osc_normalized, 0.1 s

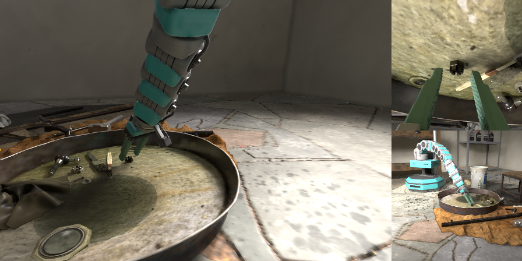R 478 726 50, 16 58 -80, -97 26 0, 40. Camera 21 289 307, 87 41 -29, 43 -90 1

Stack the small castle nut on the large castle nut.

[0.001, 0.006, -0.018, 0.000, 0.000, -0.001, 0.00]
